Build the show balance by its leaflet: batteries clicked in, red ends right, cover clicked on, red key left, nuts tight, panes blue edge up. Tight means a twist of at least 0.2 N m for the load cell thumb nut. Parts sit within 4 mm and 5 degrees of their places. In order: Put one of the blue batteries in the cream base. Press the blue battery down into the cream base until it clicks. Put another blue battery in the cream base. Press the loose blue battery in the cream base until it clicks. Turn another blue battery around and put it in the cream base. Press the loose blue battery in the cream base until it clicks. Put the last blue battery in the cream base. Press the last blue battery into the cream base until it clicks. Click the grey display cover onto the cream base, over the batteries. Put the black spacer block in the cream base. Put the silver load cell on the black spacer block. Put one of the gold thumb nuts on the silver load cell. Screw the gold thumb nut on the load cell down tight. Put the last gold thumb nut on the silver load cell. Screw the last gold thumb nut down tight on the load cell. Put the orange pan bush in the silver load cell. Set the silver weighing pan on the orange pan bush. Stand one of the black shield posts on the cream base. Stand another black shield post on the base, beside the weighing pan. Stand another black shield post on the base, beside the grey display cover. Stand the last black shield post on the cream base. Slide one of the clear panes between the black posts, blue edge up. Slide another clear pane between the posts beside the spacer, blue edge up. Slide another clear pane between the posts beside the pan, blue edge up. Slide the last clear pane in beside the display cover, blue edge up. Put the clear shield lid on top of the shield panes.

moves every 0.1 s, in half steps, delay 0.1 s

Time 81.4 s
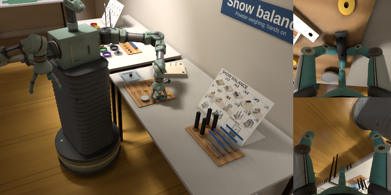C536 R375682527500600500576500565142t500418647i571541647m429541647e308645523 L525758612500600500590500457026t500521632i519490632m483490631e521674678

hold
hold
L498480501t500498499i496501499m501501499
L499466504m502501499
L504458522498504501500
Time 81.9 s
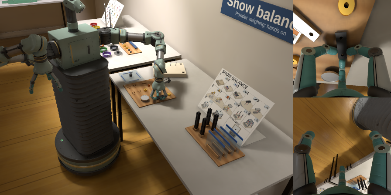C536 R375682527500600500576500565142t500418647i571541647m429541647e308645523 L525756612500600500590500457025t500521632i518490632m483490631e521673678

L511462547498508501500m501501500
L523468587500514500500i498502499
L530472621500518500500
L537476644500522500500
L539478652500524500500
